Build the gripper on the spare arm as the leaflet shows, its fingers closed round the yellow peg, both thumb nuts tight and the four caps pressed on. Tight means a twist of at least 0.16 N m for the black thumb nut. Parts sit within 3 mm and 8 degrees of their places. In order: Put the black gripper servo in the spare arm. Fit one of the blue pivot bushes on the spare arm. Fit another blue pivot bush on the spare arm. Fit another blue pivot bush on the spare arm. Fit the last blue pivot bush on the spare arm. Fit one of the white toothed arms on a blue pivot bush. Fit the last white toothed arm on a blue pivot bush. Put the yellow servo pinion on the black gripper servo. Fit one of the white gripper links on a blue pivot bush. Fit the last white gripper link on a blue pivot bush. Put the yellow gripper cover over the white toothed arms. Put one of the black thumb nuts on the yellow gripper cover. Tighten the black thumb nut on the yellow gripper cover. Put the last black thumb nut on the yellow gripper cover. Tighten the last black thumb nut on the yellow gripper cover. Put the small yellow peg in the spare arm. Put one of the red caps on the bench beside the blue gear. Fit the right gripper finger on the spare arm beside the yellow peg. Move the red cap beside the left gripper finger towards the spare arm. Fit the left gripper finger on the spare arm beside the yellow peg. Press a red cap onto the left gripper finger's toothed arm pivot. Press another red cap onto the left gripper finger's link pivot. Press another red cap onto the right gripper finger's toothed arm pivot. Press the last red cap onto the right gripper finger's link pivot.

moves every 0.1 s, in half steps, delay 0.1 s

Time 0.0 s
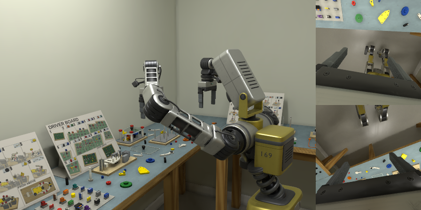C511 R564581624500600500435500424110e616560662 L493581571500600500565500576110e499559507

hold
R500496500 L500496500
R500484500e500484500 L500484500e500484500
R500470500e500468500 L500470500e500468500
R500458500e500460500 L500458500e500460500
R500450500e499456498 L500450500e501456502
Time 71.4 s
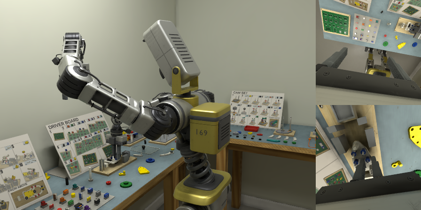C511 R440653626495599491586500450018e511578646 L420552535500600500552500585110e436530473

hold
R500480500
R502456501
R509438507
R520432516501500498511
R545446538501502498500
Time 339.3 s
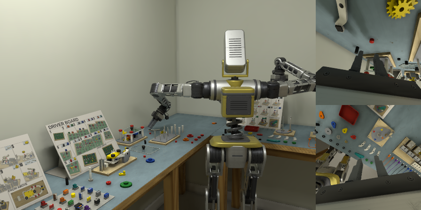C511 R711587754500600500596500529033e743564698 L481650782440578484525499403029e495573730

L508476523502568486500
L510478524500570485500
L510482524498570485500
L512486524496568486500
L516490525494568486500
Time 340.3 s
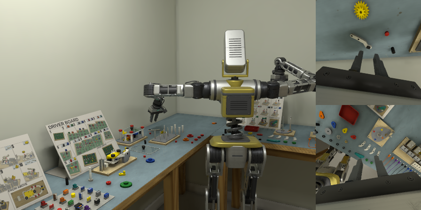C511 R711587754500600500596500529033e743564698 L489643796482593533412499453029e487571710

L519500520485570494500
L519502520486570498500e507492533
Re499504502 L518506518485570500500e511492541
L514510516485570502500e514494547
L514512516484570504500e519498549
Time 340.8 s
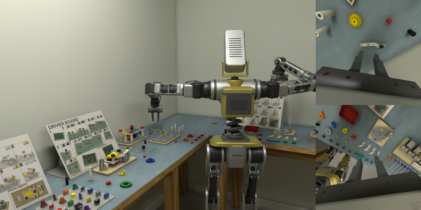C511 R711587754500600500596500529033e743565699 L494644801504597523402500518029e490570719

L513514514486570506500e521500552
L511516513488570507500e525504551
L509518511487570509500e526504549
L508524508489568511500e527506545
L504528507490566512500
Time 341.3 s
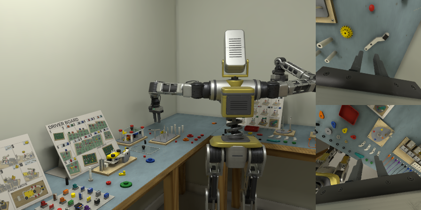C511 R711587754500600500596500529033e743565699 L497649805506600506434500575029e497571733

L501528504493556510500
L499524502496546507500
L498518501498532506500
L498512501498520506500
L500506500499510502500
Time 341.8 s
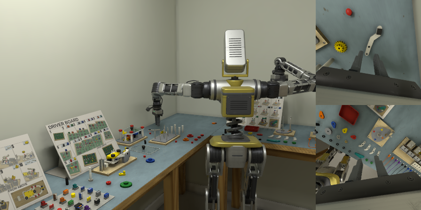C511 R711587754500600500596500529033e743564699 L497655805500600500468500595029e501573738

hold
L500500500500500500500
L500500500
L500502500
L501510498
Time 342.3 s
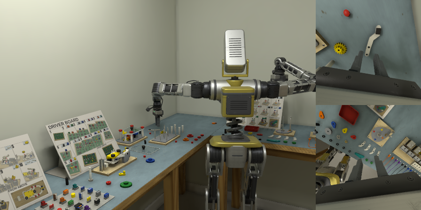C511 R711587754500600500596500529033e743564699 L497655805500600500469500595029e501573738

L503520497
L503530497499502502500
L503536497
L502530501
L499518502
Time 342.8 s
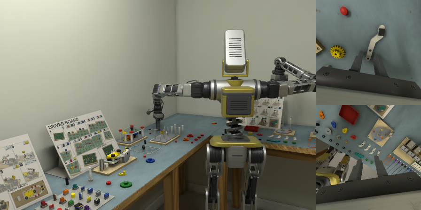C511 R711587754500600500596500529033e743564699 L498663805499600500470500595029e502577740

L499508502
L500502500
hold
L500500500500500500471
hold
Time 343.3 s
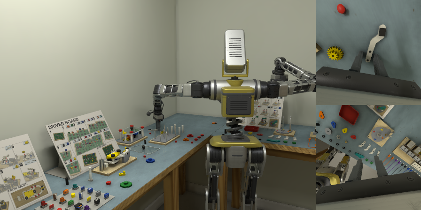C511 R711587754500600500596500529033e743564699 L498664805499600500470500595012e502577740

hold
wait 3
L498480501
L498458501500496500500
L497438497500478500500
L498430493500458500500
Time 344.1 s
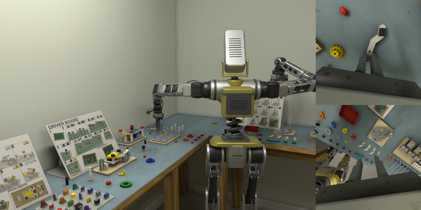C511 R711587754500600500596500529033e743564699 L497658805499600500466500594012e500574738

L494432492500444500500
Re501500498 L491440489501434498500e487472480
L487446486501430498500
L485452481498430499500
L484458475498430499500
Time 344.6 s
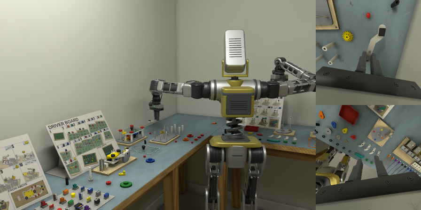C511 R711587754500600500596500529033e743564699 L494639801500600500416500554012e496567731

L483462472500430500500
L482468468500430500500
L479476465500430500500
L479480465500430500500
L481482465500430500500
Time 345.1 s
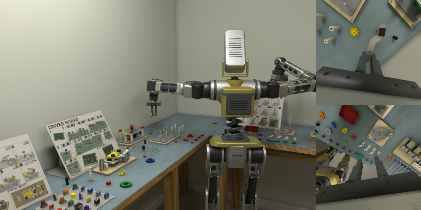C511 R711587754500600500596500529033e743564699 L489631792500600500401500489012e491567720

L479484463498430499500
L475486462498430499500
L474484459500430500500
L475480458500434500500
L476482460500444500500
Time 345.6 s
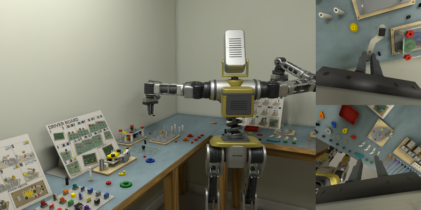C511 R711587754500600500596500529033e743564699 L482626781500600500428500430012e487569709

L479486465498454499500
L485490473498468499500
L491492481499480502500
L494496490500490500500
hold
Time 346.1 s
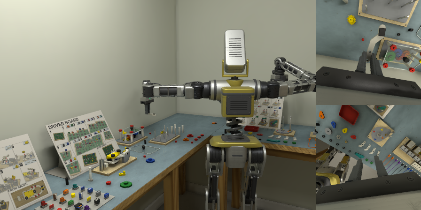C511 R711587754500600500596500529033e743564699 L479623774500600500450500413012e486571703

hold
hold
hold
B497500507
B493500519
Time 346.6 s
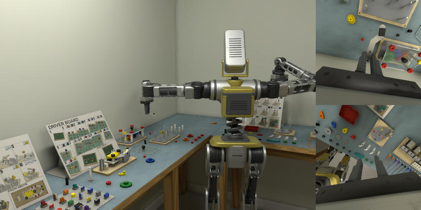C511 R710587755500600500596500529033e743564699 L478624773500600500451500413012e486571701

B489500533
R498498499 L497500497 B485499545
R498500501 B482499555
L499498498 B480499563
B478499569
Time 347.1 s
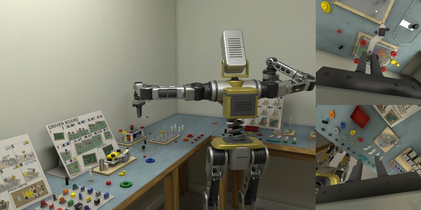C511 R694587763500600500589500546033e736564714 L462623738500600500468500405012e483571669

L501500498500498500500 B476498572
B476498573
L501498498499500502500 B477499570
L499500502 B479499565
B482499558
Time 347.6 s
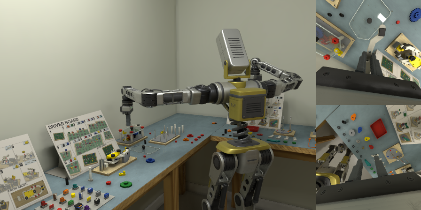C511 R665587768500600500571500570033e722564733 L451624676500600500497500400012e490571620

B485499549
L501500502 B488499537
B492500524
R502500501 L501500502 B496500511
R502500501 L501500504
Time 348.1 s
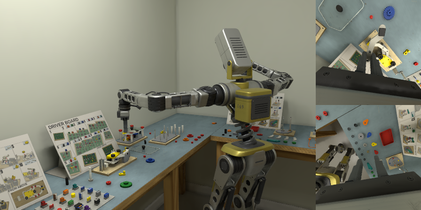C511 R656587768500600500564500577033e714564740 L452624655500600500508500400012e498571600

hold
hold
hold
L490510493500492500500
L480520484500482500500
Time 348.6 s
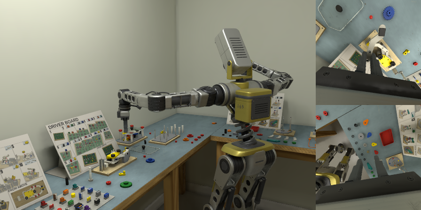C511 R656587768500600500564500577033e714564740 L451624655500600500510500400012e498571600

L463530475500466500500
L448538471502450501500
L444546470502442501500
L450548471499442502500
L461546477499452502500
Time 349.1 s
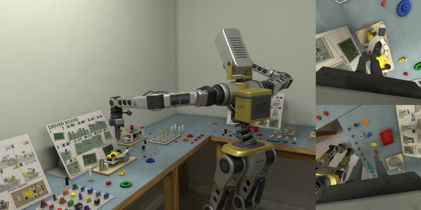C511 R656587768500600500564500577033e714564740 L438635647500600500553500415012e496570605

L472544482499462502500
L482536489499474502500
L491524493500486500500
L499512498500494500500
L501504498
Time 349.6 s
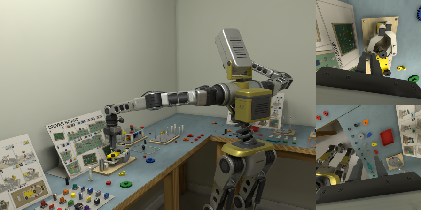C511 R656587768500600500564500577033e714564740 L434644644500600500570500429012e494571609

hold
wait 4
L501500502
hold
hold
hold
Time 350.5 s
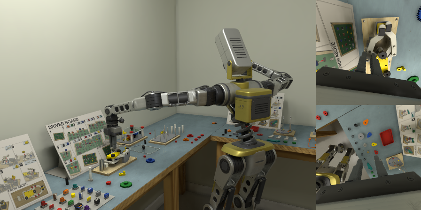C511 R656587768500600500564500577033e714564740 L434644645500600500570500429012e494571609

L500500500502498501500
L502502499502496499500
L502506499501496498500
L502510499
L500512500
L501512498
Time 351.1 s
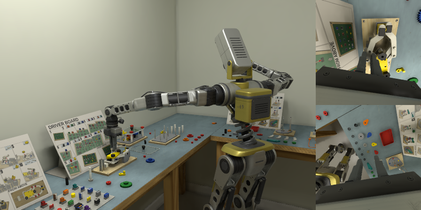C511 R656587768500600500564500577033e714564740 L435646645500600500572500430012e494571609

L501510498500502500500
L500500500500500500500
L500500500498502499500
hold
hold
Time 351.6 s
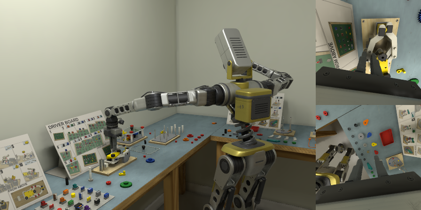C511 R656587768500600500564500577033e714564740 L435646645501600500571500430012e494571609

hold
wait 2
L500498500500502500500
L500496500
L500494500499500502500
L500496500499498504500
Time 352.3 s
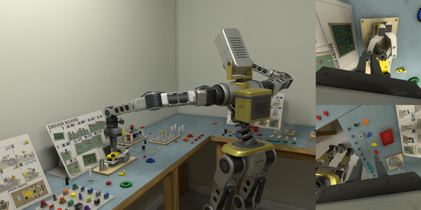C511 R656587768500600500564500577033e714564740 L435645644500600500570500429012e494571609

L500502500499498502500
L500508500
L500510500
L501510498
L501512498499502502500
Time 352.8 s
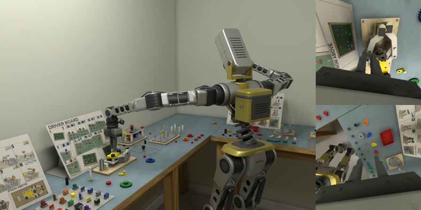C511 R656587768500600500564500577033e714564740 L435646645500600500571501430012e494571609

L500500500500500500500
hold
hold
hold
hold
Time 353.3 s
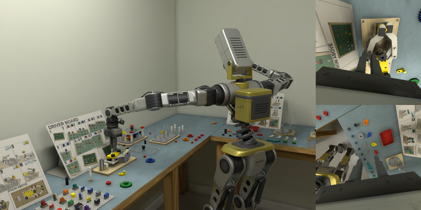C511 R656587768500600500564500577033e714564740 L435646645500600500571501430012e494571608

hold
L498498499
L498494499
L499492502498498501500
L500496500497498503500
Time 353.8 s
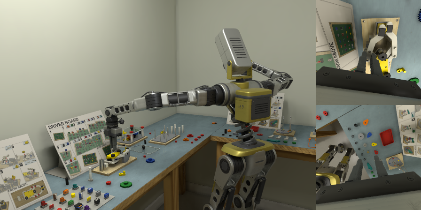C511 R656587768500600500564500577033e714564740 L435645645499600500572500430012e494571608

L498500499498498501500
L498506499
L500510500
L500512500
L500512500499502502500
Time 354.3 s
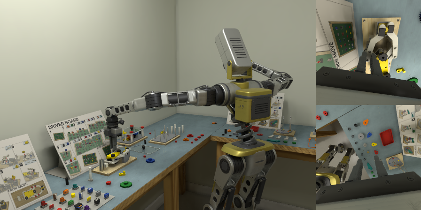C511 R656587768500600500564500577033e714564740 L434646645499600499572500431012e494571609

L500500500500500500500
L500500500500502500500
hold
hold
hold
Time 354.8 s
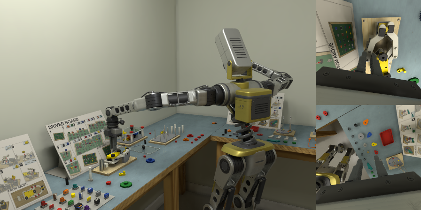C511 R656587768500600500564500577033e714564740 L434646645498600499571500430012e494571609

hold
hold
L500496500498502499500
L500492500
L500492500499500502500
L502498499497498503500
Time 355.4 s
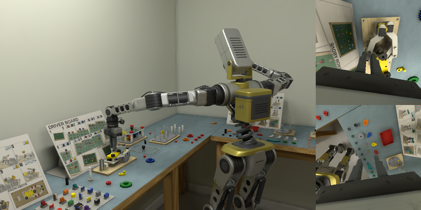C511 R656587768500600500564500577033e714564740 L434645645498600498571500430012e494571608

L502504499497498503500
L501508498
L501512498
L501512498
L500512500500504500500
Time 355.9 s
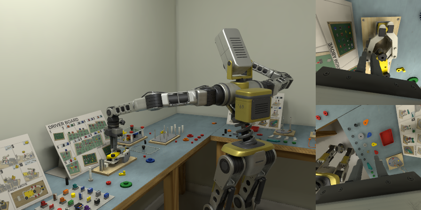C511 R656587768500600500564500577033e714564740 L435646644497600497572500430012e494571608

L500500500500502500500
hold
hold
hold
hold
hold
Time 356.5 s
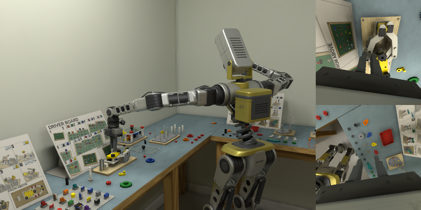C511 R656587768500600500564500577033e714564740 L435646644497600497571500430012e495571608

L498498499498502499500
L498494499
L500494500
L500496500499498502500
L499500502
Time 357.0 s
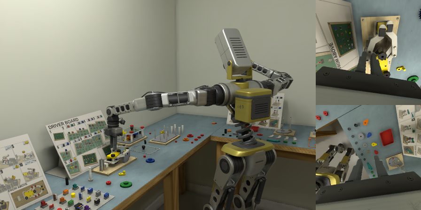C511 R656587768500600500564500577033e714564740 L434645644496600496571500429012e495571608

L499506502
L502512501
L502512501
L500512500498502499500
L500500500498500499500
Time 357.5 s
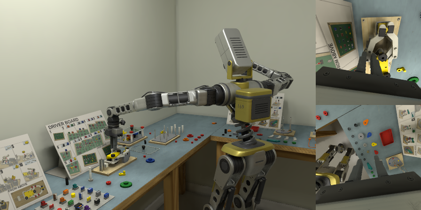C511 R656587768500600500564500577033e714564740 L435646645497600496571500429012e494571609

hold
hold
hold
hold
hold
L499494498
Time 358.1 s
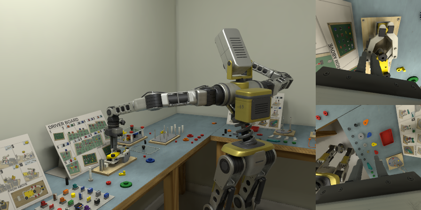C511 R656587768500600500564500577033e714564740 L435646645497600496571500430012e494571609

L499490498500498500500
L493492502502486501500
L485498508502472499500
L482502514503462497500
L481500517505458497500
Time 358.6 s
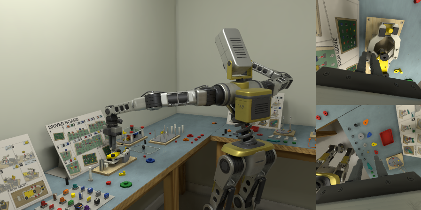C511 R656587768500600500564500577033e714564740 L432645646499600497583500444012e493571612

L483500516504460499500
L487500511502468499500
L491500504502482501500
L498500501502494501500
hold
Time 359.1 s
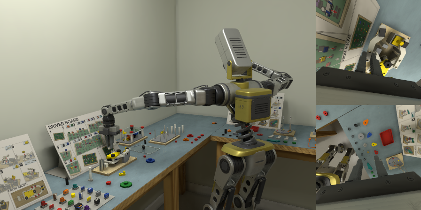C511 R656587768500600500564500577033e714564740 L429645648500600500594500466012e492572617

L500500500
hold
L499504502
L499506504
L499508504
L499510502
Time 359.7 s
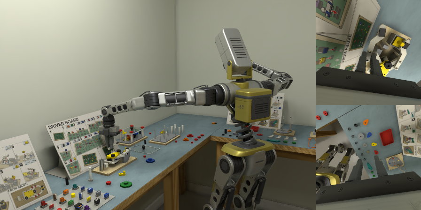C511 R656587768500600500564500577033e714564740 L429646649500600500594500466012e491572618

L500512500
L501508498
L504504499
L507502498
L508500500
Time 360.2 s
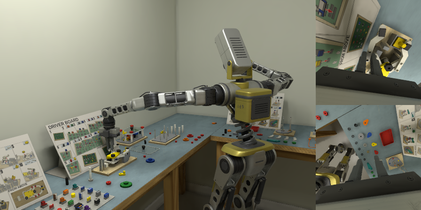C511 R656587768500600500564500577033e714564740 L430648649500600500594500465012e492573618

L510500503
L512500503
L510500503
hold
hold
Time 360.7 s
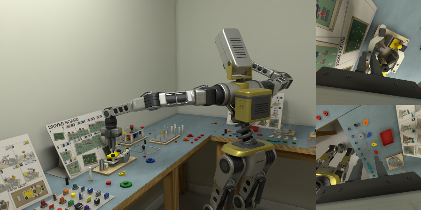C511 R656587768500600500564500577033e714564740 L432648649500600500594500466012e492572615

hold
hold
hold
L501500498
hold
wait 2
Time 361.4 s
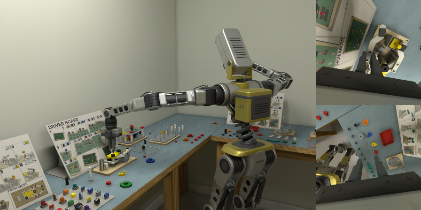C511 R656587768500600500564500577033e714564740 L432648649500600500594500466012e492572615

L498498501
L496494501
L498486501
L501480498
L506486493498510499500
L507496490498522501500
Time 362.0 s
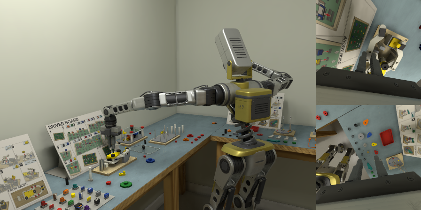C511 R656587768500600500564500577033e714564740 L432645649500600500594500465012e493571614

L508502488498530501500
L508500486496532501500
L511500484496530501500
L508500486498526501500
L505500491499514502500
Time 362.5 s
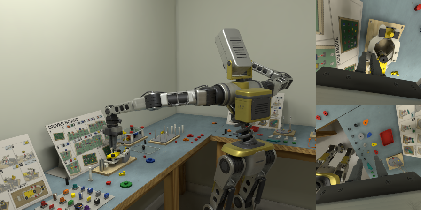C511 R656587768500600500564500577033e714564740 L434645645498600497580500440012e494571609

hold
hold
hold
hold
L498498501500498500500
L498502501
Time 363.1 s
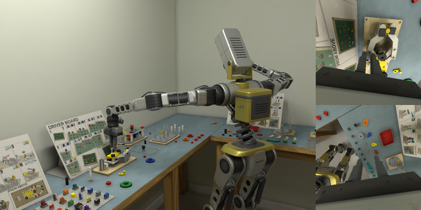C511 R656587768500600500564500577033e714564740 L434644645497600497578500438012e494571608

L498506499502498499500
L499510498
L499510498500500500500
L500508500500504500500
L502508501500506500500
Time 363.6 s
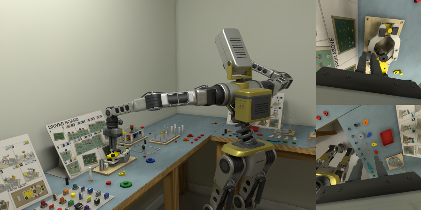C511 R656587768500600500564500577033e714564740 L434647644498600498578500437012e494572609

L502508501
L499508502
L499508502
L502508501
hold
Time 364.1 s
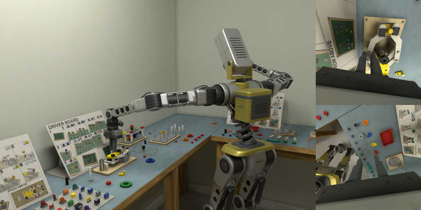C511 R656587768500600500564500577033e714564740 L434649645498600497577500436012e494572610

hold
L502500501
L504500499500500500515
L504498501500500500507
hold
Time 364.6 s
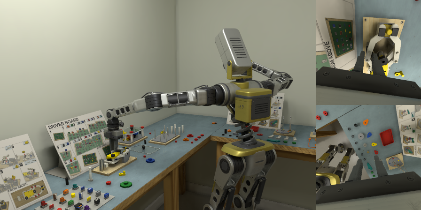C511 R656587768500600500564500577033e714564740 L435649645498600498577500436019e494572609

hold
hold
hold
L498480499
L501460502500500500510
L520450518500506500500
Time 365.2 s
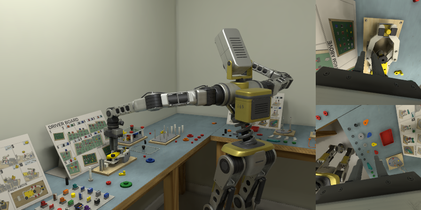C511 R656587768500600500564500577033e714564740 L435645645498600498577500436029e495571608

L539450538500514500500
L559464556500520500500
L573482566500524500500
L579496568501526498500
L579504566501528498500
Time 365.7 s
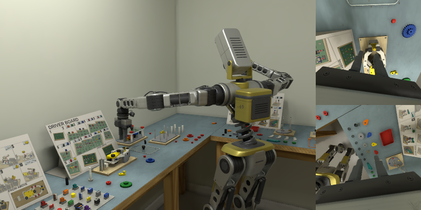C511 R656587768500600500564500577033e714564740 L454637662497600498561501421029e496571604

L579504568501530498500
L580504570501530498500
L579502572501532498500
Re498500499 L578500570501534498500e487490540
L576500569501534498500e486490548
